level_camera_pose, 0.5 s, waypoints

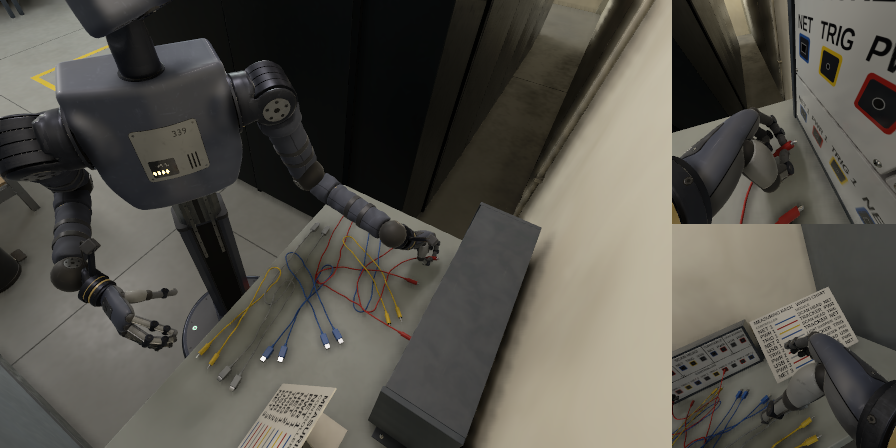R -331 737 353, 87 46 19, 30 -20 -93, 96, tips 15 -12 123, 21 106 124, 4 106 125, -13 107 122, -28 104 102. L 324 928 630, 42 87 -27, -54 0 -84, 0, tips 17 -35 106, 20 -55 108, 7 -45 61, -11 -44 55, -22 -43 50. Base. Camera 979, 2 77 64, 100 -3 0
R417684338587546519530480407096t500500500i500500500m500500500r500500500l500500500 L581732408542587473446500416000t500500500i500500500m500500500r500500500l500500500 B500500500

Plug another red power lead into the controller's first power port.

R417685338587546519530480407096 L581733408542587473446501416000t503489495i501512492m500501501r500500501l501501501
